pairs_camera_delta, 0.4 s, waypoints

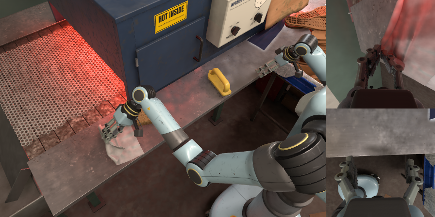R 488 -192 1216, -27 23 93, 79 -50 35, 104. L -211 111 980, -63 69 35, 61 16 77, 2. Camera 934, 0 -59 -81

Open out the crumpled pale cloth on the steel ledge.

R: position x=+0 y=+0 z=+0 | L: position x=-7 y=+0 z=-6 rotation rx=+0.3 ry=+0.7 rz=-0.5 grip=-2
